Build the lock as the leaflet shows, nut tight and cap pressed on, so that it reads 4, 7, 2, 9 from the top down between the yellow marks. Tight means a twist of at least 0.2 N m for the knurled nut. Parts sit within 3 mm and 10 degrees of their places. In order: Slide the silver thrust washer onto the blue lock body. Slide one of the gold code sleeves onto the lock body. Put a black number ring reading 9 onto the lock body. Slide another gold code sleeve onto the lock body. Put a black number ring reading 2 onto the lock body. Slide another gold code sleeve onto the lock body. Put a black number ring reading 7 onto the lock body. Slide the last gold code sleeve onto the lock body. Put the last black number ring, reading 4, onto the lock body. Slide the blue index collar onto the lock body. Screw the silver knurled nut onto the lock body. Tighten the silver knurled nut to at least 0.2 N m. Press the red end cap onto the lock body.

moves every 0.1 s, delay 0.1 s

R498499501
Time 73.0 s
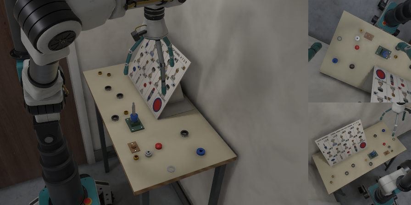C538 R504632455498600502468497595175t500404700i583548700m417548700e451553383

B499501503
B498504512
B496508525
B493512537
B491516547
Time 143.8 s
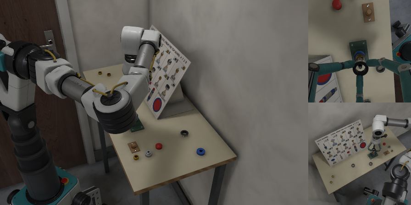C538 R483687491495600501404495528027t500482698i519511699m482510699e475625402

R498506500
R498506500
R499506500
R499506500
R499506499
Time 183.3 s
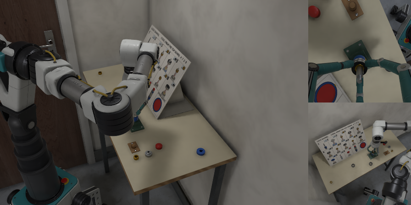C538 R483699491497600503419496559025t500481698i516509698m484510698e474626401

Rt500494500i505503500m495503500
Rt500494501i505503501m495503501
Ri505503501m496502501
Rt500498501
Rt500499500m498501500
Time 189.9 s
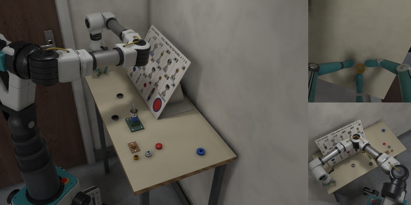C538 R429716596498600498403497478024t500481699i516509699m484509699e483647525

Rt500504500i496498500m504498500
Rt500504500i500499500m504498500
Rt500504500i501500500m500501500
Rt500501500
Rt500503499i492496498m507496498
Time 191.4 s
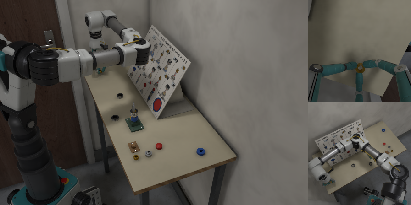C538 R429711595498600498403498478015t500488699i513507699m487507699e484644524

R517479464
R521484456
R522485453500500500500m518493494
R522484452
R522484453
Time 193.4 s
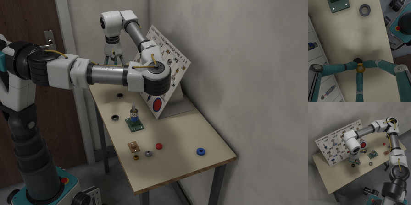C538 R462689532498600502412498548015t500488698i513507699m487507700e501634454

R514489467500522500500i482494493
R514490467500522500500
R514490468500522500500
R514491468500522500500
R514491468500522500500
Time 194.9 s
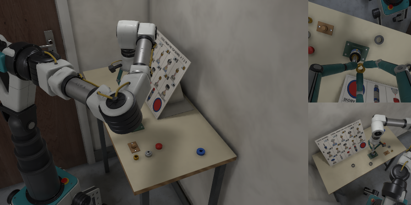C538 R482682489499600504488495599015t500488698i512508699m487508700e476628403

hold
R499502499
hold
hold
hold
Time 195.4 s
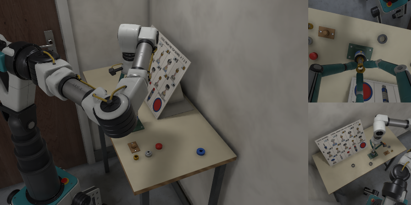C538 R482684488499600504493496600015t500489698i512508699m487508700e475628401

Rt500508498m519494493
R498499500501500499500
R498500500
R498501500502499499500
R498502500
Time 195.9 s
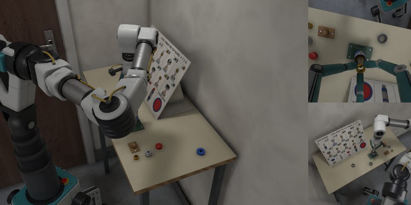C538 R482685488500600506493494600015t500489699i513508700m488508700e474628401

R498503499502499500500
R498504500502499500500
R499504500502499500500
R499504500
R499504500
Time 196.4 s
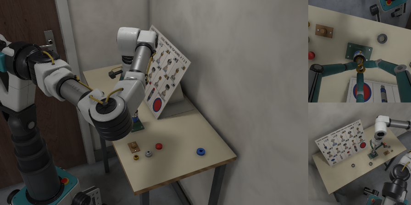C538 R482687488500600508491492599015t500489699i513508700m488508700e472628399

R498503500t500507498i481493493m519492493
R498502500
R499501500
R499500500
hold
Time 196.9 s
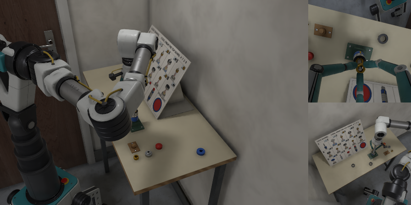C538 R482688488500600508491492599015t500488699i513508699m487508700e472628398

hold
R498499500
R498500500500501499500
R498500500500502499500
R498501499500503500500
R498502499501503500500
R498503499
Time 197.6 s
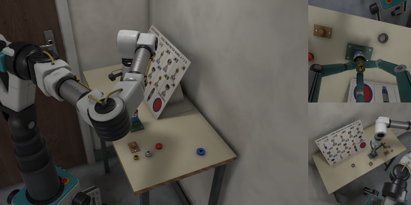C538 R482689488501600508493492599015t500488699i513508699m487508700e471628398

R498504500
R498505500
R499506500
R499506500
R499506500
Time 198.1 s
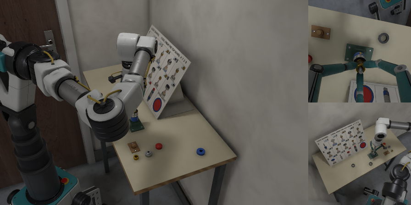C538 R482692488501600509495491599015t500488699i513508699m487508700e470628397

R499506500
R499506500
R499505500
R499505500
R498504500
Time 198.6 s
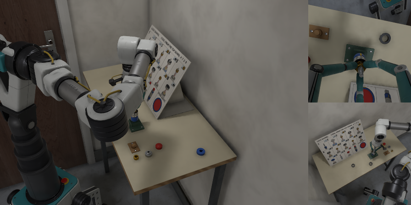C538 R482694488501600509495491599015t500488699i513508699m487508700e470627397

R498503500
R498502500
R498502500
hold
hold
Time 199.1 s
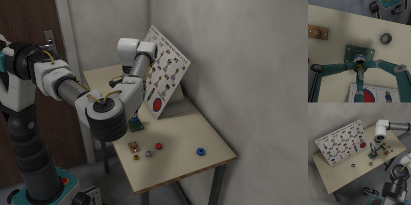C538 R482696488501600509495491599015t500488699i513508699m487508700e470627397

Rt500507498i481494493
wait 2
Rt500503499i490497497m510496497
Rt500499500i500499500m501500500
Ri501500500m499501500
Rt500498500i501501500m499501500
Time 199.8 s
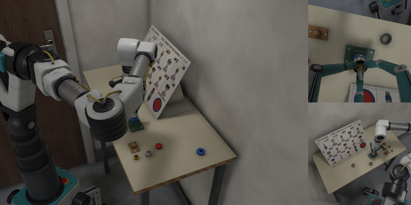C538 R482696488501600509495491599018t500487699i514508700m485509700e470627397

Rt500498500i502501500m499501500
Rt500497500i502502500m498501500
Rt500491500i508505500m493504499
Rt500489500i512506500m489506499
Rt500491501m493503500
Ri502501500m498501500
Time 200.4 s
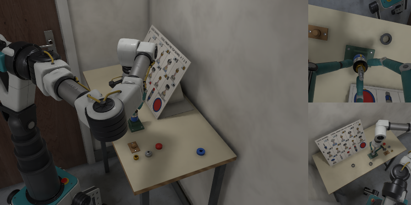C538 R482696488501600509495491599039t500476699i523514699m477514699e470627397

Ri498499500m501499500
hold
hold
R498492500e499503500
R498485500499500500500
R498475500499495500500
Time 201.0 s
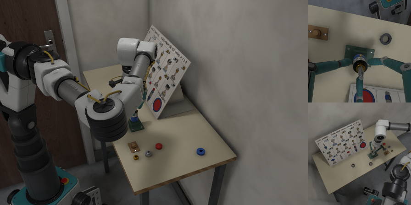C538 R482695488501600509495491599040t500474700i523514699m477513699e470628397

R498469501499490499500
R496466506499485499500
R493468513499481499500
R490477522498479499500
R488487529498478499500
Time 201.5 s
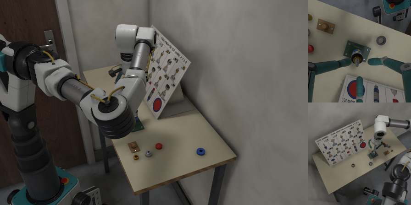C538 R481683491500600508476493597040t500474700i523513699m477513699e474628401

R486495534498478499500
R485499535499478500500
R485503535499478500500
R485507534499478500500t500497500i502501500m498501500
R486510534499479499500
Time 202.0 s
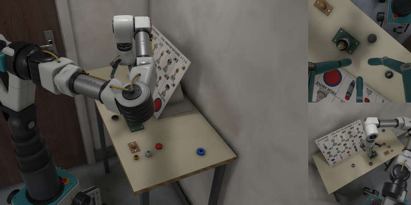C538 R476682505499600505446495584040t500474700i523514699m477513699e487629417

R486512533499479499500i502501500
R486513533499478499500
R485513533499478500500
R485513533500478500500
R484513533500479500500
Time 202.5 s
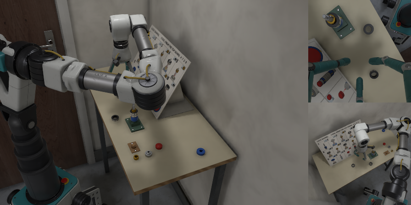C538 R471688520498600502422497563045t500471700i525515699m475515699e497632436

R483514535500482500500e510505540
R483516537499487500500
R482521539499492500500
R483528538
R487534527
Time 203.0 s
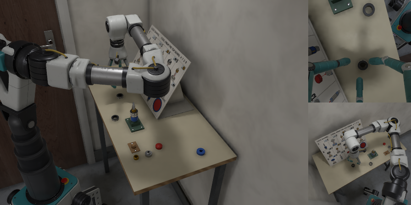C538 R463697538497600500411498545045t500471700i525515699m475515699e502637461

R492537514500500500500
R496531504500500500500
R498522500
R499511500
R498504499
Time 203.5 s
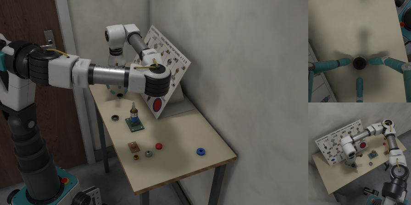C538 R462709542497600500410498544045t500471700i525515699m475515699e502641464

hold
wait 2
R499499500
R499501500
R500503500
R500504500
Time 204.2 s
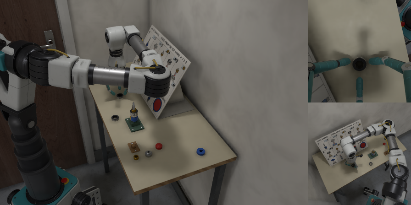C538 R462710541497600500410498545045t500471700i525515699m475515699e502641464

R500505500
R499506500
R499506500
R499506500
R499506500
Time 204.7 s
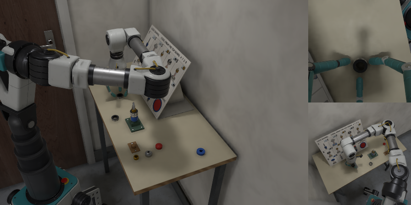C538 R462713542497600500410498545045t500471700i525515699m475515699e502642464

R500506500
R500505500
R499504500
R499503500
hold
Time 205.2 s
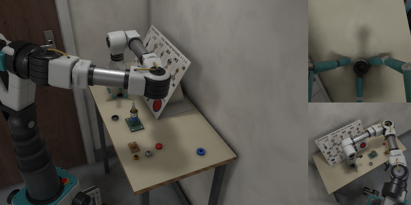C538 R462715542497600500411498545045t500471700i525515699m475515699e502643463

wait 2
Rt500504500i497498500m503499500
Rt500506500i496498500m504498500
Ri496498500
Rt500506500i496498500m504497500
Rt500506500i496498500m504498500
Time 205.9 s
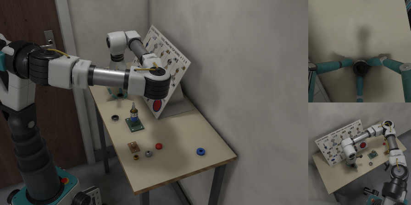C538 R463716542497600500411498545036t500476700i521513699m479513699e502643463

Rt500506500i496497500m504498500
Rt500502500i499499500m501499500
Rt500507497i492495497m508495497
Rt500512495i484491494m515491494
Rt500516495i480488493m519488493
R498499499t500515495
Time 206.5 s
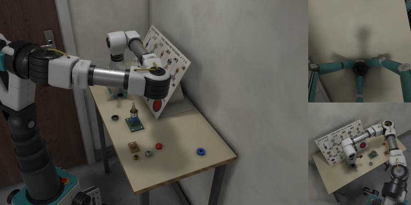C538 R463716542497600500410498545028t500481699i519512699m482511699e502643463

R498498499t500514496m518489494
R498497499
R499496500t500512497i485490495m515492495
R499494500t500509497i488491495m512493496
R499494500
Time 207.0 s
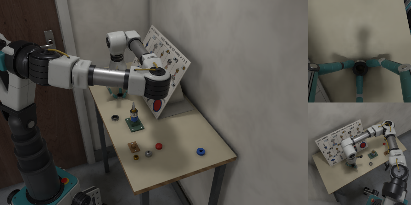C538 R462715542497600500410498545028t500481699i518512699m482511699e502643463

hold
Ri487492496
hold
hold
R498494500
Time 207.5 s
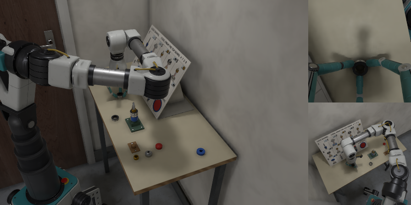C538 R462714542497600500410498545028t500481699i519511699m482511699e502643463

R498488499
R500480495
R503473488
R507470479
R510470471
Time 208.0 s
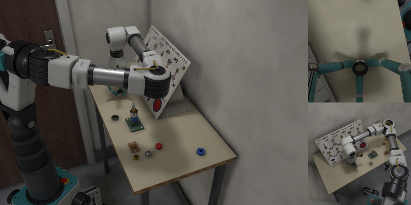C538 R463707539497600500411498545028t500481699i519511699m482511699e502640460

R512472467500503500500
R511473466500506500500
R511474466500510500500
R511474466500513500500
R511474466500515501500
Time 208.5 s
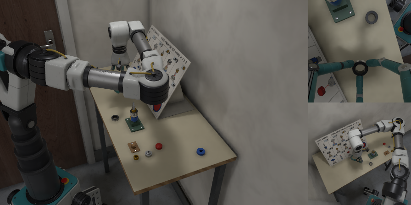C538 R469696526497600501414497551028t500481699i519511699m482511699e499634442

R511473466500516501500
R512474466500516500500
R512475466500517500500
R513479464500517500500t500509498i487491495m513494496e477495455
R514483461500517500500
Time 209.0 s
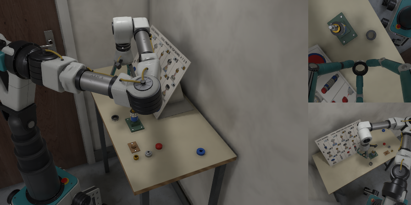C538 R474686512497600502427496568028t500481699i519511699m482511699e493630427

R514489459500517500500
R514494459500516500500
R512497462499515500500e467498457
R511500467499513500500
R507503478
